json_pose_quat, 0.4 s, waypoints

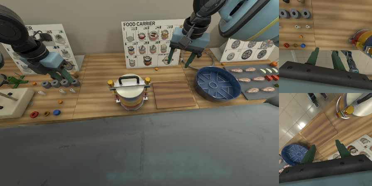R 446 -205 270, 0 1 -100, 44 90 1, 65. L 437 293 232, 0 0 -100, -24 -97 0, 43. Base. Head -6 60. Camera 149 -7 554, 49 -5 -87, -10 -99 0
{"right": {"position": [0.446, -0.205, 0.270], "rotation": [0.000, -0.226, -0.974, -0.003], "gripper": 0.065}, "left": {"position": [0.437, 0.293, 0.232], "rotation": [0.002, 0.993, -0.120, -0.001], "gripper": 0.043}, "base": [0.000, 0.000, 0.000], "head": [-0.101, 1.051]}

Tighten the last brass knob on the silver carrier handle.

{"right": {"position": [0.451, -0.241, 0.267], "rotation": [0.000, -0.245, -0.969, -0.001]}, "left": {"position": [0.437, 0.292, 0.233]}, "head": [-0.099, 1.050]}
